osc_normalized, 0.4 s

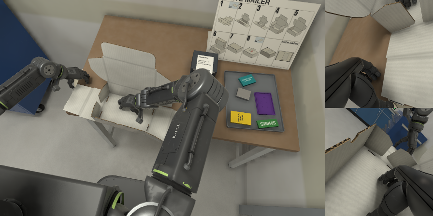R 464 -17 814, 1 2 -100, 24 97 2, 81, tips 12 -7 104, 17 86 105, 2 88 105, -11 87 102, -24 85 87. L 555 251 816, -1 15 -99, -63 77 12, 55, tips 13 -6 104, 17 -73 105, 4 -74 105, -11 -74 102, -23 -75 92. Base. Camera 124 -215 1652, 41 6 -91, 17 -98 1

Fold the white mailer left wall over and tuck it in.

[-0.030, 0.002, 0.006, -0.004, 0.001, 0.056, -0.97, 0.000, 0.000, 0.000, 0.000, 0.000, 0.000, 0.000, 0.000, 0.000, 0.000, 0.000, 0.000, 0.000, 0.000, 0.000, -0.156, 0.017, 0.003, 0.002, 0.003, 0.063, -0.35, 0.000, 0.000, 0.000, 0.000, 0.000, 0.000, 0.000, 0.000, 0.000, 0.000, 0.000, 0.000, 0.000, 0.000, 0.000, 0.000, 0.000, 0.000]
